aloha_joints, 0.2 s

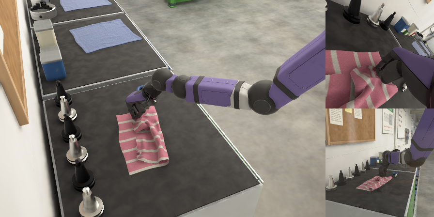R joints 29 25 64 7 -53 0, 550 -312 972, 0 0 -100, 81 -59 0, 0, tips 16 49 117, 22 57 121, 4 55 121, -13 54 119, -28 56 107. Torso joints 497. Base. Camera 478 558 1738, -3 -77 -64, -100 4 -1
[0.501, 0.436, 1.123, 0.126, -0.917, 0.001, 0.00, 0.016, 0.049, 0.117, 0.022, 0.057, 0.121, 0.004, 0.055, 0.121, -0.013, 0.054, 0.119, -0.028, 0.056, 0.107, 0.497, 0.000, 0.000, 0.000]

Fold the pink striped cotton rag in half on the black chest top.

[0.499, 0.440, 1.130, 0.129, -0.928, -0.001, 0.00, 0.017, 0.056, 0.113, 0.021, 0.048, 0.119, 0.004, 0.054, 0.120, -0.013, 0.054, 0.119, -0.028, 0.056, 0.107, 0.497, 0.000, 0.000, 0.000]
